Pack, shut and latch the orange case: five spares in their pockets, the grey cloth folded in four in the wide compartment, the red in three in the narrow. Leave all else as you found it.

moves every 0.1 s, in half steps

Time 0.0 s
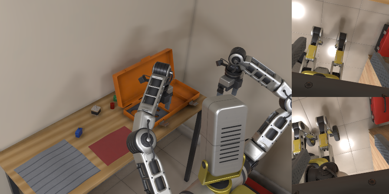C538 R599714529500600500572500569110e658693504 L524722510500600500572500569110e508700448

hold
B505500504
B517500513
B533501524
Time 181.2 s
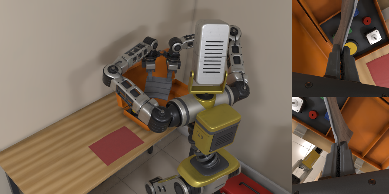C538 R544749613493600500497500600003e618684625 L520749612507600500504500400004e474706555

R506500501500498500500 L506500499
R510498502500496500500 L512502496500498498500
R519498503500490500500 L518502495500492498500
R523500505500486500500 L523500494500488500500
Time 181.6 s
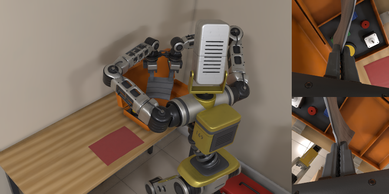C538 R547749613493600499492500600003e621684626 L523750611507600501508500400004e474706555

R529502508500484500500 L531500491500484500500
R533502507500480500500 L535502491500480500500
R533500507500480500500 L537502490500480500500
R533500507500480498500 L537500490500480500500
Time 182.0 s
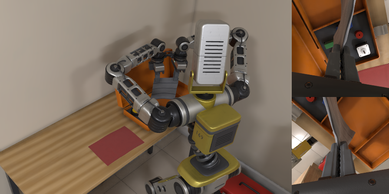C538 R553749615493600498480500598003e628687627 L529750610507600502520500402004e476705557

R533502505500480498500 L537500488500480500500
R535502503500480500500e534506499 L537500488500480500500
R533502503500480500500 L539502488498482500500
R531502503500482500500 L538502486498482500500
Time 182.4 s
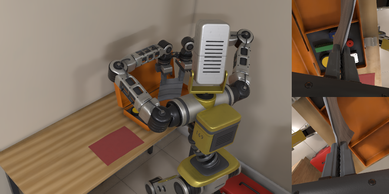C538 R561750616493600497466500594003e635689627 L537750607506600502534500406004e479703559

R531502503500482500500 L536502486500482500500
R531502501500482500500 L536500486502482500500
R530502499502482500500 L536502486500482498500e517484506
R530502499500482500500 L536504484500482498500
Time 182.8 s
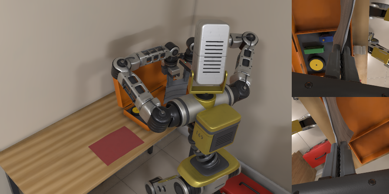C538 R568750616493600497452500588003e642692627 L546751604506600503548500413004e483701561

R530504498500480498500 L538504482500480500500
R532508497500480498500 L538506482500480500500
R532510495500482500500 L538510482500482500500
R529512494500482500500 L540512482500482500500
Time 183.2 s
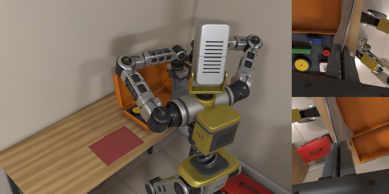C538 R575752615494600495440500580003e649696626 L555752600506600505561500420004e487698563

R527514494500482500500 L538512482498484500500
R525514494500484500500 L534514485500484500500
R523516494500488500500e519506495 L530516485500486500500
R519518493500490498500 L524520486500490500500
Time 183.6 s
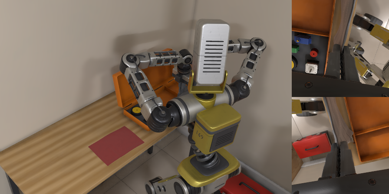C538 R580755614495600495431500573003e654699625 L562755596505600505569500428004e492697566

R516524496502492500500 L521524489500492498500
R512528496500494500500 L517528491500494498500
R510526497500496500500 L513528492500496500500
R508524497500496500500 L507524495
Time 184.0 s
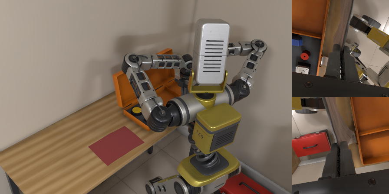C538 R582761613495600495428500570003e656701626 L566761595505600505572500430004e495699568

R506520497 L506518497500498500500
R504516497 L504514497
L502508498
hold
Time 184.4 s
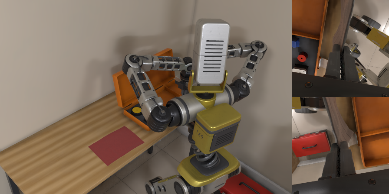C538 R583764612495600495428500569003e657703626 L566764594505600505572500431004e495700569

hold
R500500500
hold
hold
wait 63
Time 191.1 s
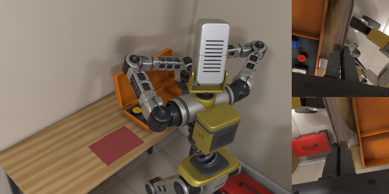C538 R583764612495600495428500569003e657703626 L566764594505600505572500431004e495700569

R498504502500498500500 L498504502500498500500
R499508504500496498500 L494508503500496500500
R497514505 L493514505
R493516507502500500500 L491518505500502502500
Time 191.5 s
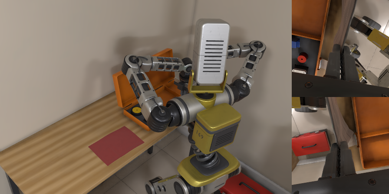C538 R582766613496600495427501568003e656703627 L565766595505600505573500432004e495701569

R491518509502502500500 L487518510
R488518512500502500500 L484518513498502500500
R484516517 L482514515
R482512517 L480512515
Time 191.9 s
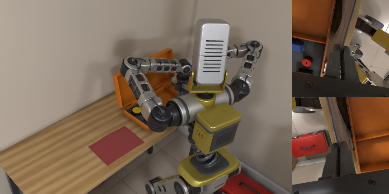C538 R579770616496600495427501569003e653704628 L562769598505600505572500431004e493703569

R481508519 L480510517
R479506521500500498500 L479508519
R479506521e477494506 L477508520498500498500
R479508521 L477508520e487506494
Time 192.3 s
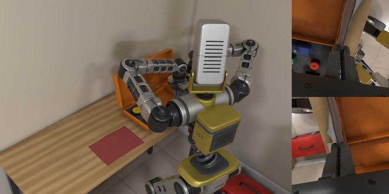C538 R575771620497600494428502569003e648704630 L557772602506600504572498431004e491706569

R481508521500500500500 L479506519
R483508521 L479508519
R483512519500500498500 L478512517
R481512519500500498500 L478512517498498498500
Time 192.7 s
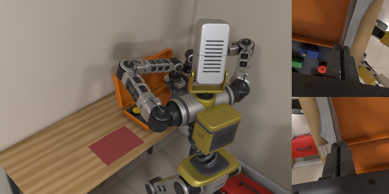C538 R571773624497600494428502569003e643704632 L553773606506600504572498431004e489707568

R481512521 L478512517
R483512521500500500500 L479512519
R483512519500500498500 L480512517500500500500
R483512519 L480512515
